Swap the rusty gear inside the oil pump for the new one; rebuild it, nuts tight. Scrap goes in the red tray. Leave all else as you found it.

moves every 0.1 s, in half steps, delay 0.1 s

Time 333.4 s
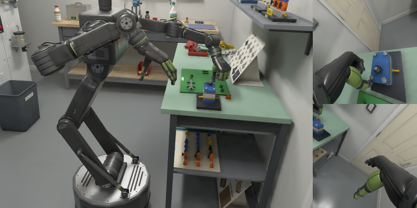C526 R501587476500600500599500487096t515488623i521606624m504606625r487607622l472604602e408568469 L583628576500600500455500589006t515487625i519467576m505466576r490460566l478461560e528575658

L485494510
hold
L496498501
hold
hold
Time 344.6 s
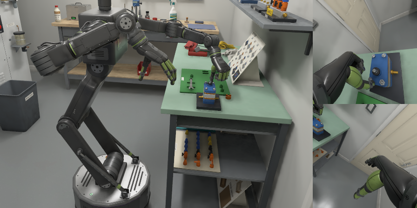C526 R501587476500600500599500487096t515488623i521606624m504606625r487607622l472604602e409569468 L583629574500600500455500589011t517492625i519467576m505466576r490460566l479461560e528576656

L477492506e500492521
L464494491e500490513
L477500482
L502504483
L512504495
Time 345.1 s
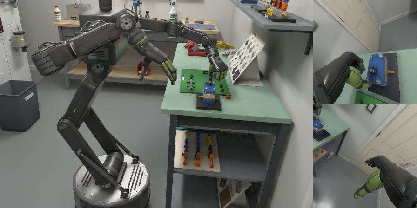C526 R501587476500600500599500487096t515488623i521606624m504606625r487607622l472604602e408569469 L579628573500600500455500589006t515487625i519467576m505466576r490460566l479461560e528575659

L515502511
L517502514
L520502512
L512498514
L496492517
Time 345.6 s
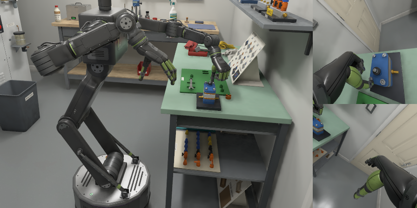C526 R501587476500600500599500487096t515488623i521606624m504606625r487607622l472604602e408569469 L584629574500600500455500589008t515490625i519467576m505466576r490460566l479461560e528576656

L475492508
L462496492
L477500482
L503504482
L513504494
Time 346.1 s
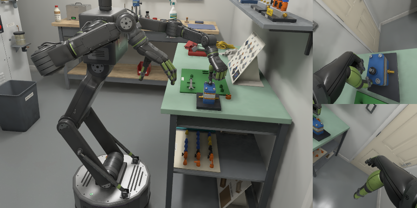C526 R501587476500600500599500487096t515488623i521606624m504606625r487607622l472604602e408569469 L579628573500600500455500589006t515487625i519467576m505466576r490460566l479461560e528575659

L515502511
L517502514
L519500510
L510498515
L500494521
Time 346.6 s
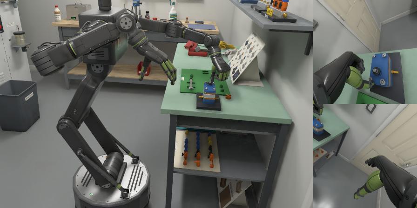C526 R501587476500600500599500487096t515488623i521606624m504606625r487607622l472604602e408569469 L584629574500600500455500589010t516491625i519467576m505466576r490460566l479461560e528576656

L496492517
hold
hold
hold
L478498492e503492500
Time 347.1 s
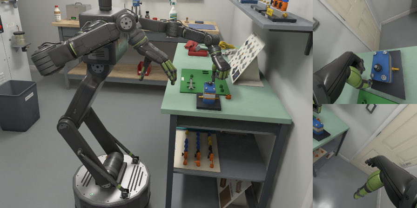C526 R501587476500600500599500487096t515488623i521606624m504606625r487607622l472604602e408569469 L583628576500600500455500589006t515487625i519467576m505466576r490460566l479461560e528576658

L465500483
L479502481
L503504485
L512504495
L515502511
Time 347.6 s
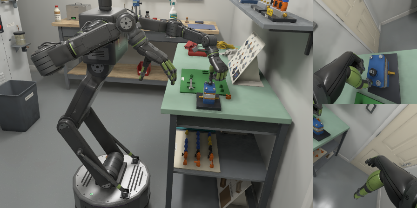C526 R501587476500600500599500487096t515488623i521606624m504606625r487607622l472604602e408569469 L580629572500600500455500589008t515489625i519467576m505466576r490460566l479461560e528575657

L519502513
L522502510
L513498515
L498492520
L476492509
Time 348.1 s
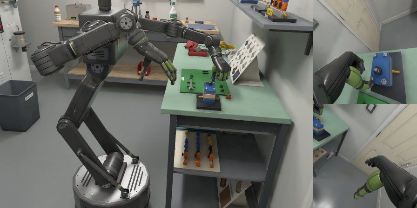C526 R501587476500600500599500487096t515488623i521606624m504606625r487607622l472604602e409569468 L584629574500600500455500589009t515490625i519467576m505466576r490460566l479461560e528576656

L464494491
L478500480
L502504477
L509506489
L506502508
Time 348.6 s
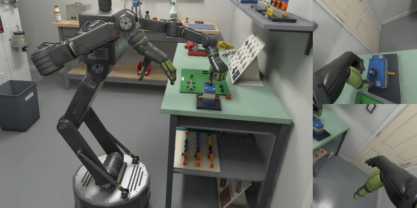C526 R501587476500600500599500487096t515488623i521606624m504606625r487607622l472604602e408569469 L580629572500600500455500589008t516489625i519467576m505466576r490460566l479461560e528576656

L506502516
L508502516
L510502512
L512504508
L514504501
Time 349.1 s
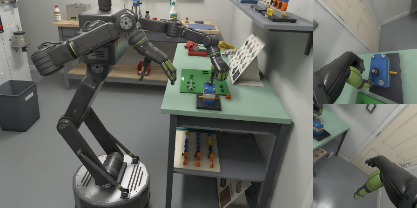C526 R501587476500600500599500487096t515488623i521606624m504606625r487607622l472604602e408569469 L582629573500600500455500589008t519489625i519467576m505466576r490460566l479461560e528576656

L512502498
L502494509
L490488519
L474490509e499488527
L462496492
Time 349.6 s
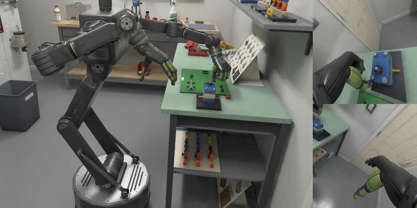C526 R501587476500600500599500487096t515488623i521606624m504606625r487607622l472604602e408569469 L583628575500600500455500589006t515488625i519467576m505466576r490460566l479461560e528575659

L481502480
L505506478
L509504489
L505504509
L506504516
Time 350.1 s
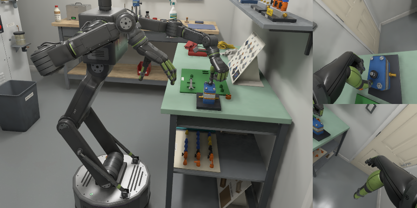C526 R501587476500600500599500487096t515488623i521606624m504606625r487607622l472604602e408569469 L580629571500600500455500589007t516488625i519467576m505466576r490460566l479461560e528575656

L508504516
L510504512
L512502505
L512502498
L507500496
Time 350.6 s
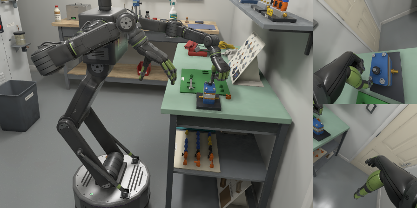C526 R501587476500600500599500487096t515488623i521606624m504606625r487607622l472604602e408569469 L583629574500600500455500589008t514489624i519467576m505466576r490460566l478461560e528576655

L499494511
L490488522
L475490511
L465496493
L481502480
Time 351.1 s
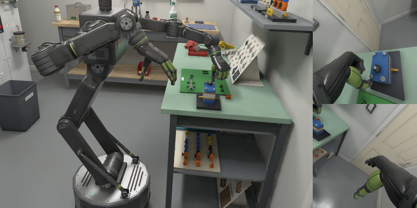C526 R501587476500600500599500487096t515488623i521606624m504606625r487607622l472604602e408569469 L581628575500600500455500589006t515487625i519467576m505466576r490460566l478461560e528575659

L504504476
L509504489
L506504508
L506504516
L507504518
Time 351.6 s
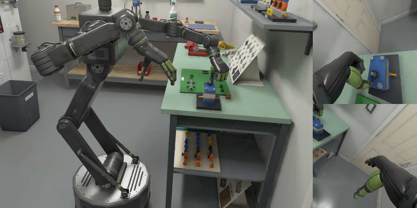C526 R501587476500600500599500487096t515488623i521606624m504606625r487607622l472604602e408569469 L581629571500600500455500589007t517488625i519467576m505466576r490460566l478461560e528576656

L510504512
L513504510
L513504503
L511504501
L501496510
